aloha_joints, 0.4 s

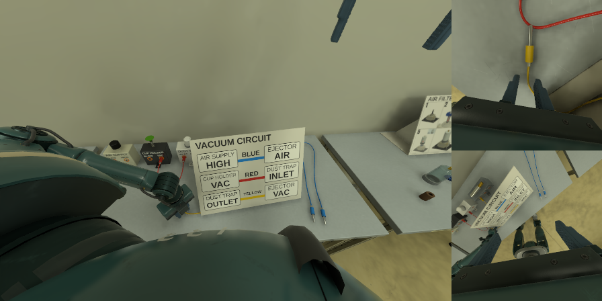R joints 147 8 -126 64 -31 100 -138, 452 -69 562, 0 0 -100, 0 -100 0, 110. L joints 51 72 -100 130 -137 64 141, 254 280 23, 6 2 -100, 94 -35 5, 30. Torso joints 493. Base. Head 24 46. Camera 103 33 602, 64 28 -72, 40 -92 0
[0.882, 1.260, -1.748, 2.271, -2.400, 1.119, 2.459, 0.27, 2.570, 0.144, -2.193, 1.116, -0.544, 1.742, -2.409, 1.00, 0.493, 0.000, 0.000, 0.000, 0.415, 0.799]

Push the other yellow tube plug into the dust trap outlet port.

[0.968, 1.229, -1.776, 2.336, -2.478, 1.430, 2.535, 0.27, 2.570, 0.144, -2.193, 1.117, -0.544, 1.741, -2.408, 1.00, 0.493, 0.000, 0.000, 0.000, 0.414, 0.797]
